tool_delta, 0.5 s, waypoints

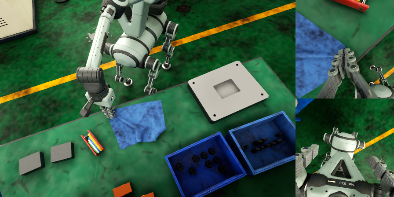R -270 457 766, 0 100 0, -89 0 45, 116. L -217 658 274, -4 99 -10, -96 0 29, 1. Camera 1544, -8 89 46, 100 9 0

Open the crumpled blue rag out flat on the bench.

L500500500500500500523
